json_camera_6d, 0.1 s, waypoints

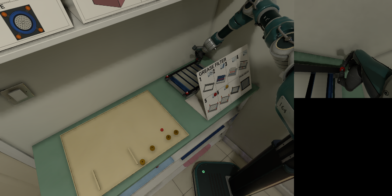R 396 -300 1212, 7 65 76, -15 -75 65, 5, tips 18 32 107, 18 59 108, 6 45 65, -10 42 58, -22 41 52. Base. Camera 1649, -7 -65 -76
{"arm": {"position": [0.396, -0.300, 1.212], "rotation": [-0.986, 0.158, -0.049, -0.151, -0.746, 0.649], "gripper": 0.005, "thumb": [0.018, 0.032, 0.107], "index": [0.018, 0.059, 0.108], "middle": [0.006, 0.045, 0.065], "ring": [-0.010, 0.042, 0.058], "little": [-0.022, 0.041, 0.052]}, "base": [0.000, 0.000, 0.000]}

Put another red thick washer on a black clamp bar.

{"arm": {"position": [0.397, -0.300, 1.212], "rotation": [-0.986, 0.160, -0.049, -0.153, -0.746, 0.648], "gripper": 0.000, "thumb": [0.017, 0.036, 0.105], "index": [0.019, 0.055, 0.106], "middle": [0.006, 0.045, 0.065], "ring": [-0.010, 0.042, 0.057], "little": [-0.021, 0.041, 0.052]}, "base": [0.000, 0.000, 0.000]}
